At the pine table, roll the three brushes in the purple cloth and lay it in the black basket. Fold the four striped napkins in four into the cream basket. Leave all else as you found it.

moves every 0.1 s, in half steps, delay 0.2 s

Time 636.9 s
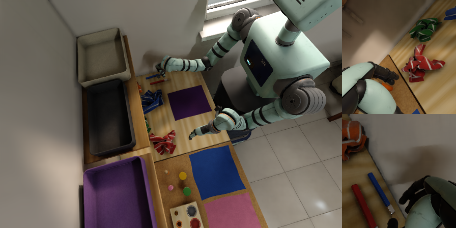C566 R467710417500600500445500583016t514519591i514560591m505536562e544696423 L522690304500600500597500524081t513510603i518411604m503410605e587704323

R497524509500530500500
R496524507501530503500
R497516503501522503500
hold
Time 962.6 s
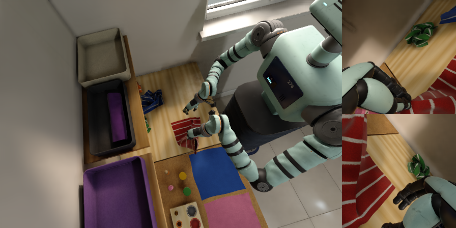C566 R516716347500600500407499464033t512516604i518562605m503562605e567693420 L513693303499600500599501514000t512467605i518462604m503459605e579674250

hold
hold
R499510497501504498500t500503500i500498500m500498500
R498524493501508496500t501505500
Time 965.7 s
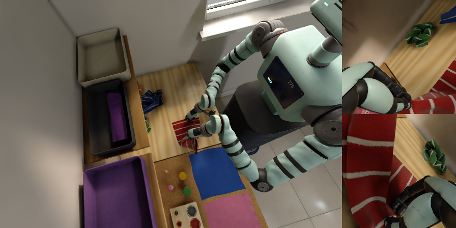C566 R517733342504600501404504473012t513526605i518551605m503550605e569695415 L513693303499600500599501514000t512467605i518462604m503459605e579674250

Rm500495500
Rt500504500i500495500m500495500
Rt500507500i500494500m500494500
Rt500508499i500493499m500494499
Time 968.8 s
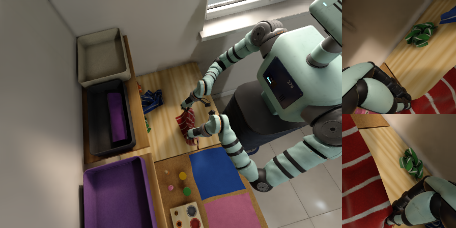C566 R508711350501600500404501473000t512530606i518542605m504542607e564692417 L513693303499600500599501514000t512467605i518462604m503459605e579674250

R483456518
R484458516499500502500
R484460516
R483458518
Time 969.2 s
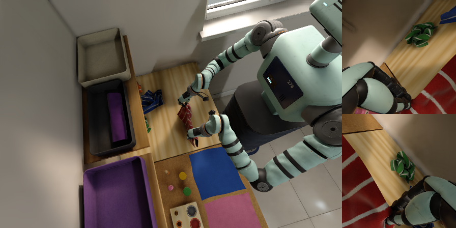C566 R504702354501600500404501473000t512530606i518542605m504542607e561690418 L513693303499600500599501514000t512467605i518462604m503459605e579674250

R486458516
R492474510
hold
hold
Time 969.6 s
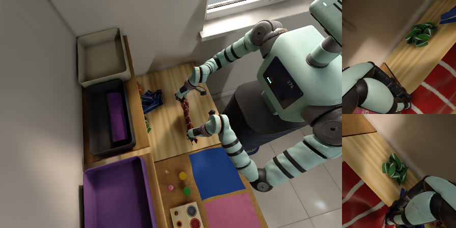C566 R501694357500600499404500473000t512530607i518542605m504541607e557688418 L513693303499600500599501514000t512467605i518462604m503459606e579674250

hold
hold
hold
hold
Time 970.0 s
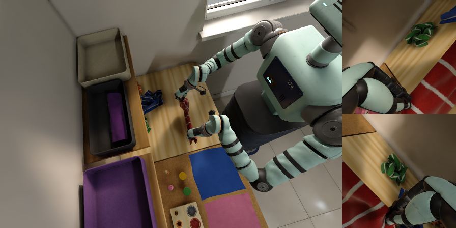C566 R501694357500600500404500473000t512530607i518541605m504541607e556687418 L513693303499600500599501514000t512467605i518462604m503459606e579674250

hold
hold
hold
hold
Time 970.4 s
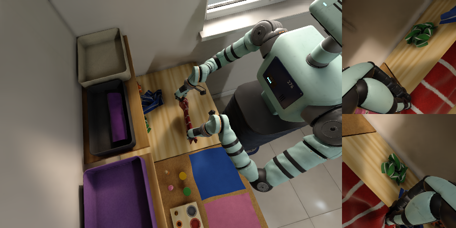C566 R501694357500600500404500473000t512530607i518541605m504541607e556687418 L513693303499600500599501514000t512467605i518462604m503459606e579674250

hold
hold
hold
hold
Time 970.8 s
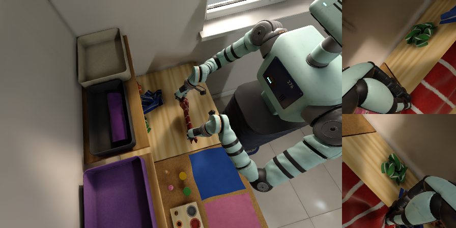C566 R501694357500600500404500473000t512530607i518541605m504541607e556687417 L513693303499600500599501514000t512467605i518462604m503459606e579674250

hold
hold
hold
R518498504 L518498504500498500500
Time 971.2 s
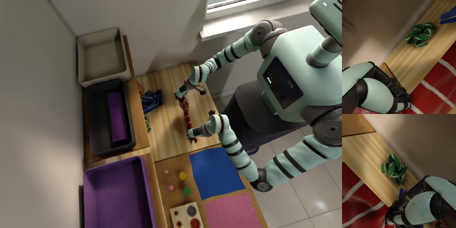C566 R501694357500600500404500473000t512530607i518541605m504541607e556687418 L513693303499600500599501514000t512467605i518462604m503459606e579674250

R533500507e516506514 L533500507500496500500
R539500509 L539500509
R539500509 L541502510500498500500
R539502509 L539502509500496500500e513510500
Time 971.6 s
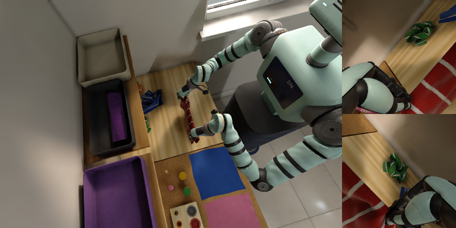C566 R505694358500600500404500473000t512530607i518541605m504541607e558688419 L517693304499600500599501516000t512467605i518462604m503459606e581676250

R535504508 L535504508501496498500
R530510506500502500500 L528508505501496498500
R523516506500504500500 L522514503498494499500
R520518505500504500500 L520518505498492499500
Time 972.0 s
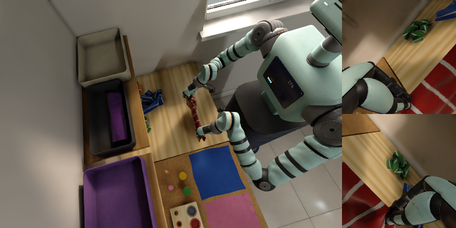C566 R513695360500600499404499473000t512530607i518541605m504541607e564690421 L525694306500600500598500518000t512467605i518462604m503459606e584678250

R516518503500504500500 L517518506500494500500
R506516502501504498500 L508516501501496498500
R496514499501502496500 L499516497501498496500
R492514497501500496500 L492516497501500496500
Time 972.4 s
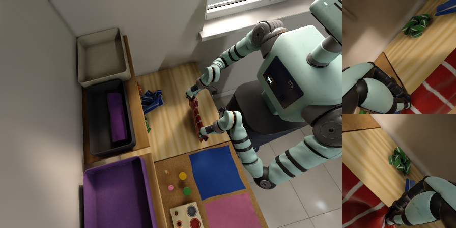C566 R516700361500600499403499476000t512530607i518541605m504541607e569692423 L529699307500600500597500523000t512467605i518462604m503459606e587682252

R492514497501500496500 L491514497501500496500
R494514498501500496500 L492512497501500496500
R492514497502498494500 L492512497501500496500
R487514496502500494500 L487516496500500494500
